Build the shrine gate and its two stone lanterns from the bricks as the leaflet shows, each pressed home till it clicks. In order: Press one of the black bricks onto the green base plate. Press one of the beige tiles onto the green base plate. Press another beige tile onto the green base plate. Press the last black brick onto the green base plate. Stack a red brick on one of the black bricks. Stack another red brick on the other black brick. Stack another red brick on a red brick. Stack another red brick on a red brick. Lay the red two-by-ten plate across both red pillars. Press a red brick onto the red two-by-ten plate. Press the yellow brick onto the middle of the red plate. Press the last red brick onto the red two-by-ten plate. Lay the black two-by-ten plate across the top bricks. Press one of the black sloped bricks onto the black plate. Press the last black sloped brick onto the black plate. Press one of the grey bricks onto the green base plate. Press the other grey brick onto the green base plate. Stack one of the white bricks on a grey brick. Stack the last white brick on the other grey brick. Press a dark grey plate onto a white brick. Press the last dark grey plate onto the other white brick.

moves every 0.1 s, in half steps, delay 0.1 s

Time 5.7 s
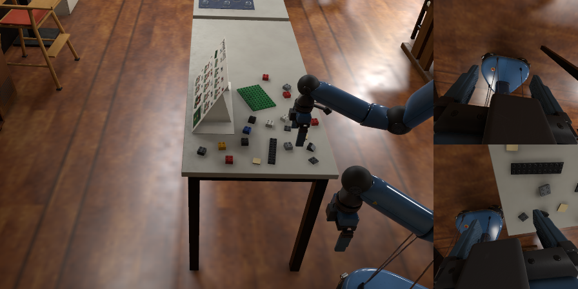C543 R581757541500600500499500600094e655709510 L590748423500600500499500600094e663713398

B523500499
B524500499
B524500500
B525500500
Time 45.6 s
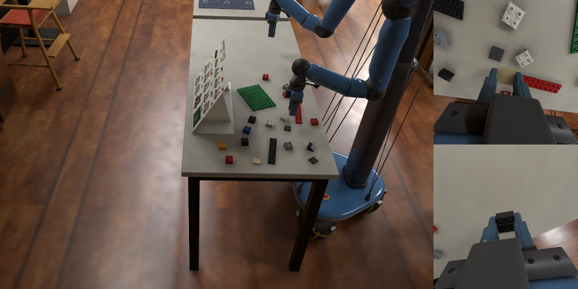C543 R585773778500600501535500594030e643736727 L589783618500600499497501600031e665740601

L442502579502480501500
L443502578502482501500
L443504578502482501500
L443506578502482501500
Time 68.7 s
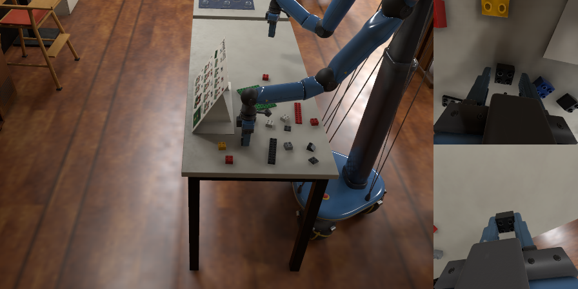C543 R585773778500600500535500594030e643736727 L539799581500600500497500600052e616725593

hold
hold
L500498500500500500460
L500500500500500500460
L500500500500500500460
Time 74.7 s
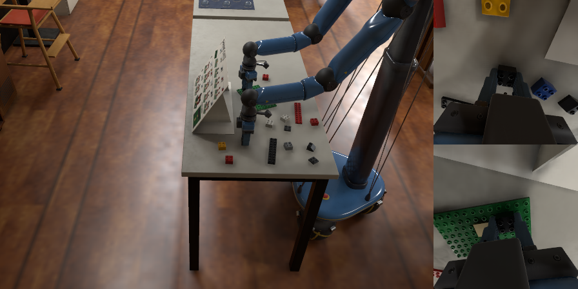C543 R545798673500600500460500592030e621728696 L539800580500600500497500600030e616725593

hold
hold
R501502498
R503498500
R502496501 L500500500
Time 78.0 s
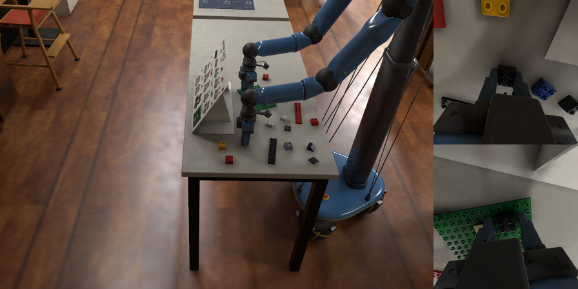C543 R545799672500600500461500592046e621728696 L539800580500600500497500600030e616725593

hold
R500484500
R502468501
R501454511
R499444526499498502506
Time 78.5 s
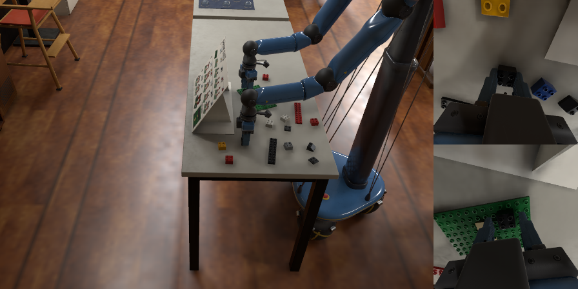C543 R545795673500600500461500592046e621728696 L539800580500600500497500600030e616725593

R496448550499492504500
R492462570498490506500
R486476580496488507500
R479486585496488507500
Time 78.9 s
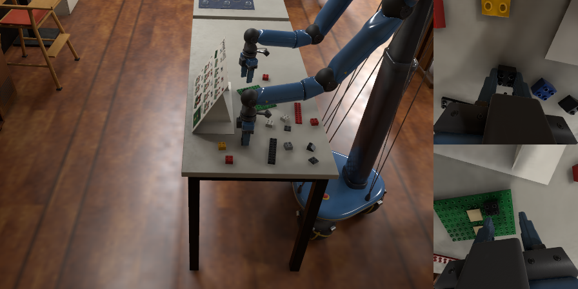C543 R544784683497600498456500590046e624730700 L539800580500600500497500600030e616725593

R472494587496488507500
R464498583496486507500
R457506577495486509500
R451512571495486509500
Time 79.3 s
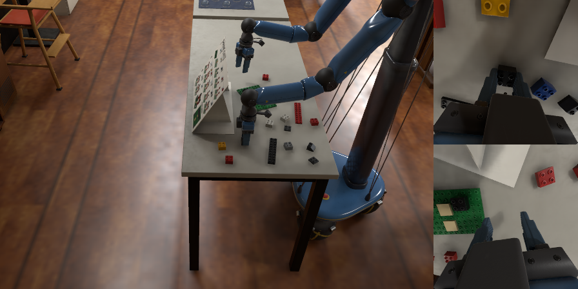C543 R538783702492599494447501585052e622730708 L539800580500600500497500600030e616725593

R444520558495484509500
R440528541495484509500
R442534521495488509500
R449534501496490507500
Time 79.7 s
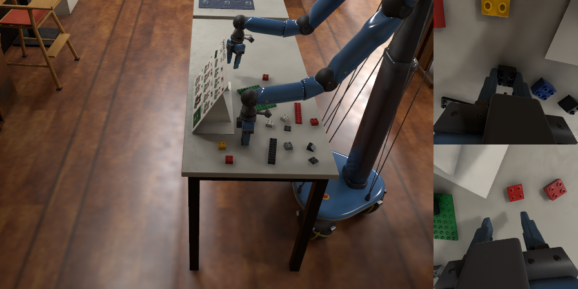C543 R524788715486598487436501577052e610722715 L539800580500600500497500600030e616725593

R461534493499494504500
R472534486497496503500
R483532486499498502500
R492528491
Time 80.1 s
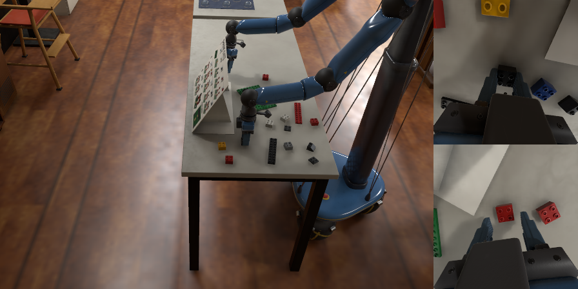C543 R516795714484598484433501574052e602716715 L539800580500600500497500600030e616725593

R497520495
R500514497
R500506497
hold
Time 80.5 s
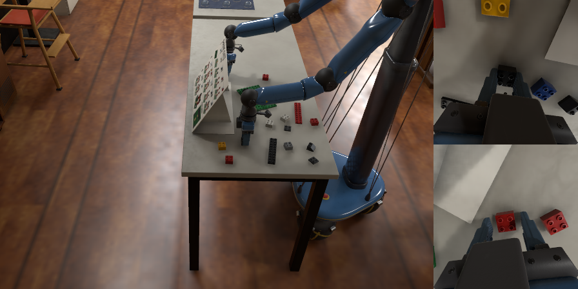C543 R515800713484598485433501574052e598711715 L539800580500600500497500600030e616725593

hold
R500500500500500500460
R500500500500500500460
R500500500500500500460
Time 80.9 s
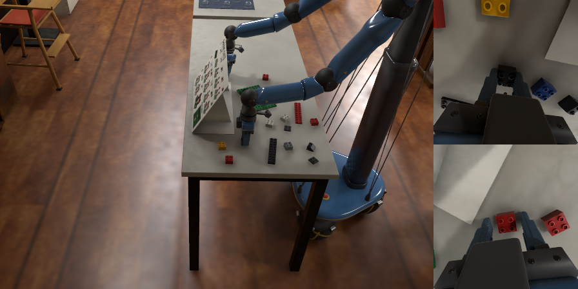C543 R515801712484598485433501574052e598711715 L539800580500600500497500600030e616725593

hold
R502498501500500500462
hold
hold
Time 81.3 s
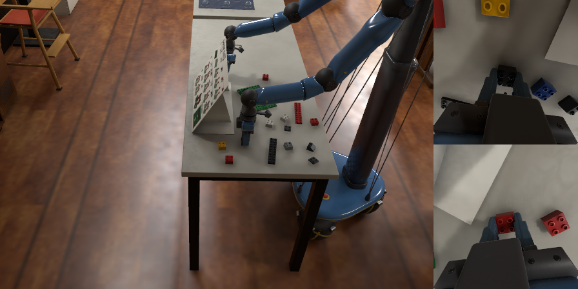C543 R515801713484598485433501574031e598711715 L539800580500600500497500600030e616725593

hold
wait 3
L500484500
L499466502
L502448510500498500500
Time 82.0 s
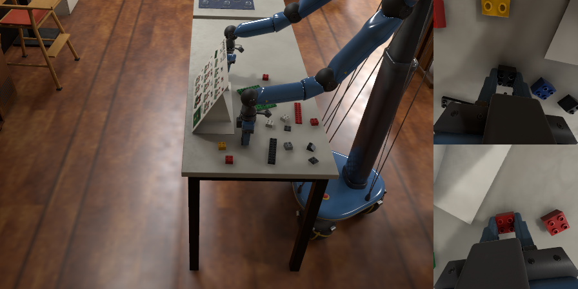C543 R515801713484598485433501574030e598711715 L538799580500600500497500600030e616725593

L506438521500494500500
L511442542500488500500
L518452564501482498500
R500500500 L522468575501482498500
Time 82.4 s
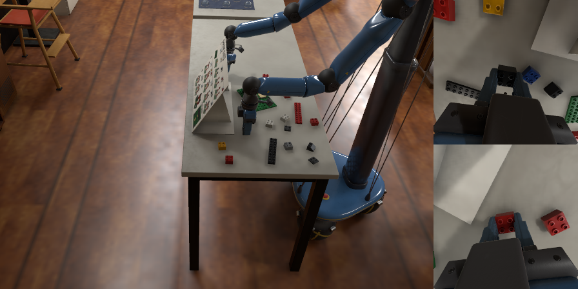C543 R515801713484598485433501574030e598711715 L540786586499600500492500600030e619728595

L522480581501482498500
L523492586501482498500
L522498591500484500500
L522504591500486500500
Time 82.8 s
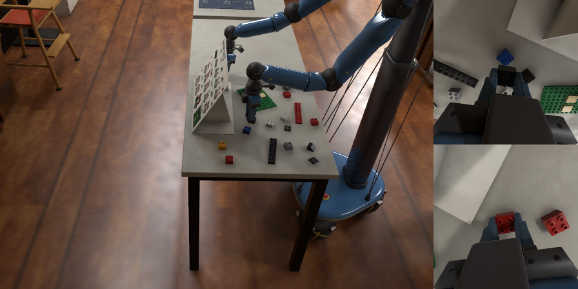C543 R515801713484598485433501574030e598711715 L544781603500600500478500598030e624730602

L519506591500488500500
L519508591501488498500
L520510589501488498500
L521514582502490501500
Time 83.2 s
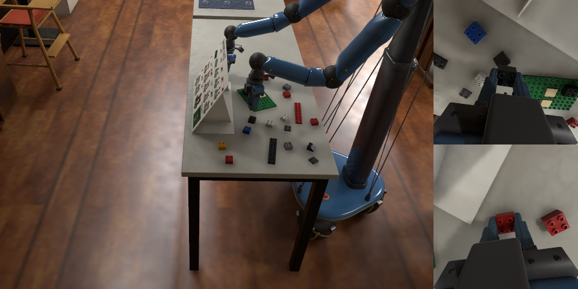C543 R515801713484598485433501574030e598711715 L549783624500600499468501595030e627731609

L522518575502492501500
L519520567500494500500
L515520559500496500500
L512524547
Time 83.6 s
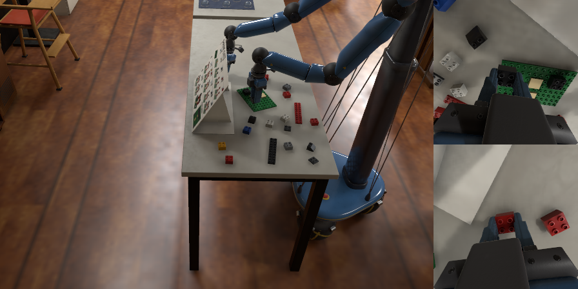C543 R515801713484598485433501574030e598711715 L553787643500600499461501592030e628731616

L508526536
L505526525
L504524517
L502520510
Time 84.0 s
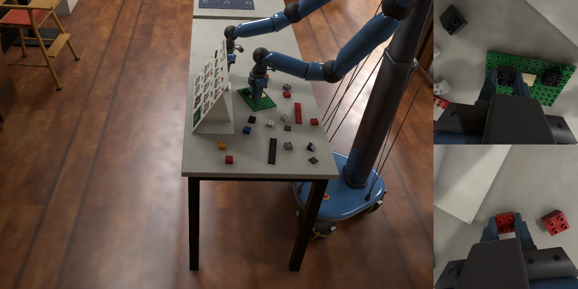C543 R515801713484598485433501574030e598711715 L555793650500600499461501592030e628730618

L500516506
L502508501
hold
hold
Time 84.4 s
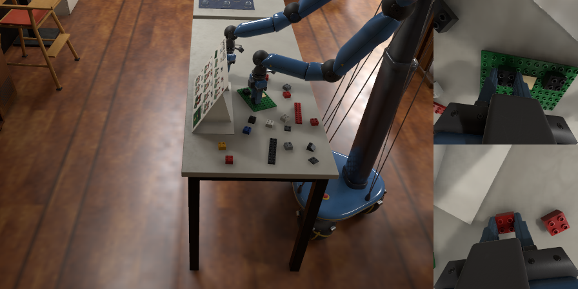C543 R515801713484598485433501574030e598711715 L555796651500600500461500592030e628730618

L500498500500498500500
L500500500
L501502498
hold
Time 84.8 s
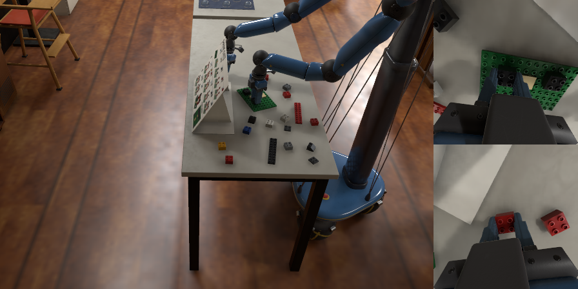C543 R515801713484598485433501574030e598711715 L555796651500600500460500592030e628730618

L501502498
L501502498
L501502498
hold
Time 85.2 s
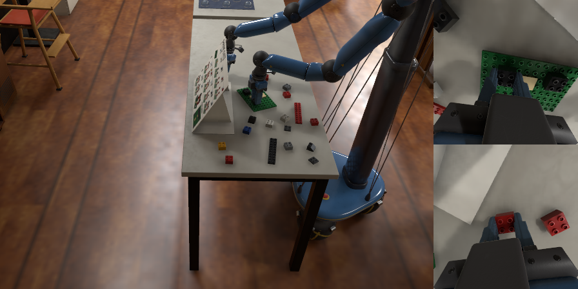C543 R515801713484598485433501574030e598711715 L556797651500600500460500592030e628730618

hold
L500500500
L500502500
L500504500
L502508501
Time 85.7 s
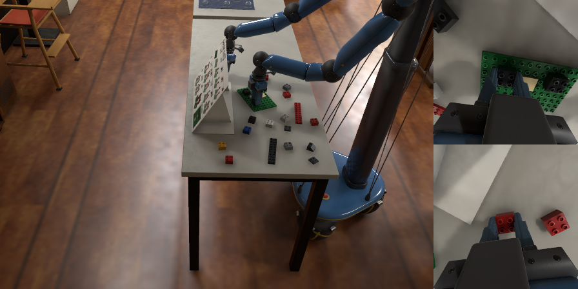C543 R515801713484598485433501574030e598711715 L555797651500600500460500592030e628730618

L502510501
L500514500
L500520500
L502522501
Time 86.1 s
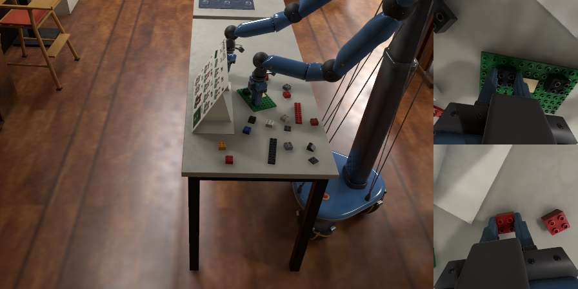C543 R515800713484597485433500574030e598711715 L555799651500600500460500592030e628730618

hold
L503522500
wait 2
L502512501
L502506501
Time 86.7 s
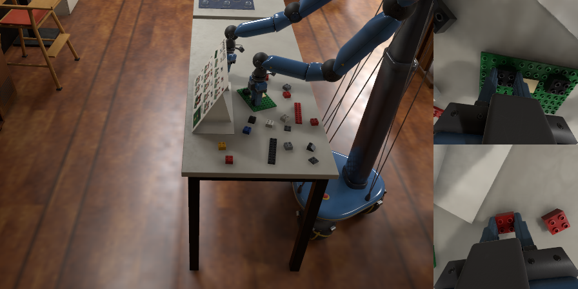C543 R516800713484597485433500574030e598711715 L555799651500600500460500592030e627730618

L502502501
L502500501500500500516
hold
hold
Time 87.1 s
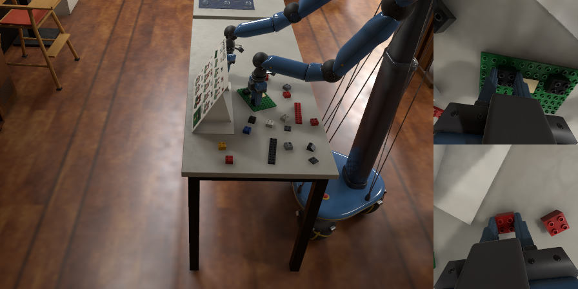C543 R515801713484598485433501574030e598711715 L555799651500600500460500592030e628730618

hold
hold
hold
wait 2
L501482498
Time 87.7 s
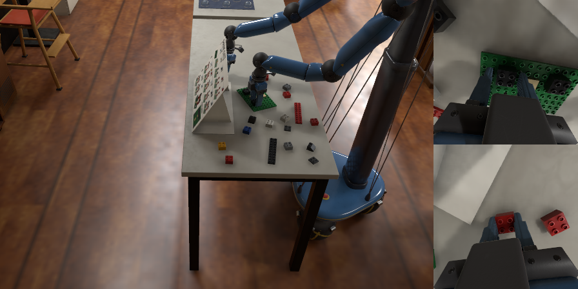C543 R515801713484598485433501574030e598711715 L555799651500600500460500592046e628730618

L501464498
L510450495500502500500
L523440489500504500506
L547442477500510500500
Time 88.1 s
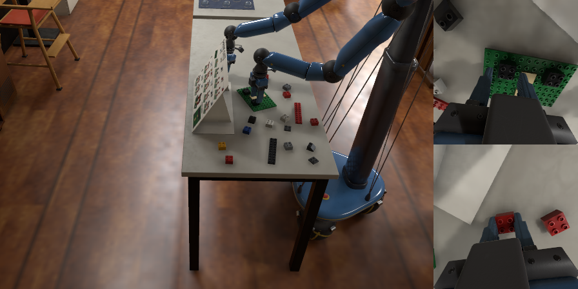C543 R515801713484598485433501574030e598711715 L556792651500600500461500592046e629731618

L567452469501514498500
L580468461500516497500
L584482459498516499500
L587494459498514499500
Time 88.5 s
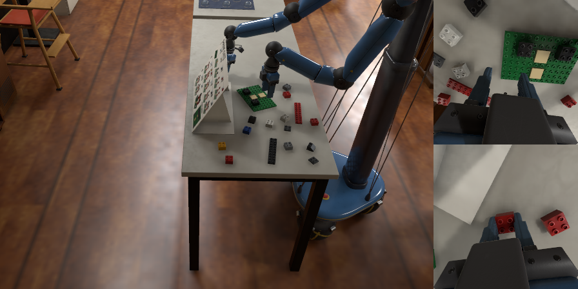C543 R515801713484598485433501574030e598711715 L572780643500600500471500596052e646738610

L588504457498512499500
L588510454498512499500
L585512455500510500500
L585516455501510498500
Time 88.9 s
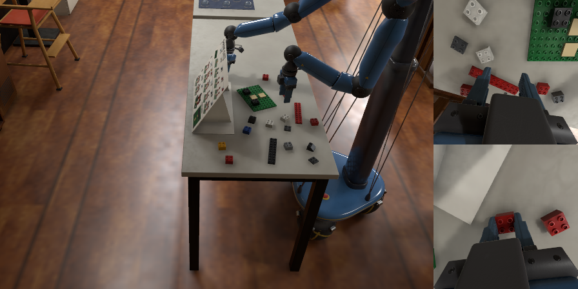C543 R515801713484598485433501574030e598711715 L589781635500600500479500598052e660740603

L584520456500510497500
L577522464498508499500
L570524468500506500500
L561528473500504500500
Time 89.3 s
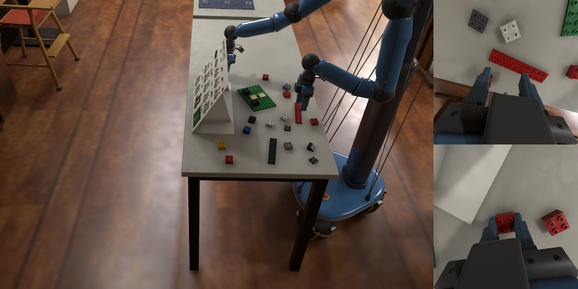C543 R515801713484598485433501574030e598711715 L607785625500600500486500599052e680739595

L552532477
L541536480500502500500
L532536485
L521534489
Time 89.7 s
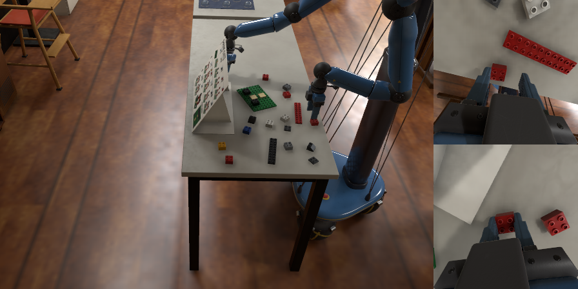C543 R515801713484598485433501574030e598711715 L620793620500600500489500599052e695735590

L512530492
L507524495
L504516498
L501508498
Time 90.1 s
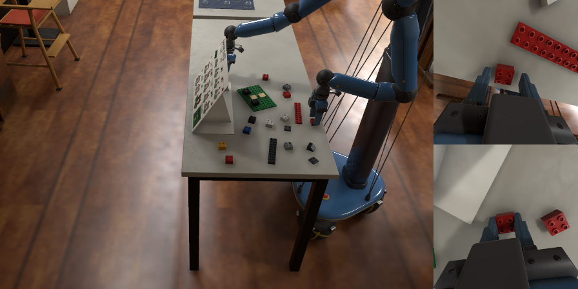C543 R515801713484598485433501574030e598711715 L622799618500600500489500599052e696734589

L500502500
hold
L500500500500500500460
L500500500500500500460
L500500500500500500460
hold
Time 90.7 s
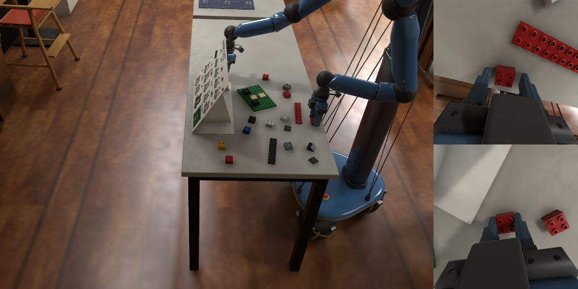C543 R515801713484598485433501574030e598711715 L622800618500600500489500599052e696734589

L500498500500500500460
L500498500500500500469
hold
hold
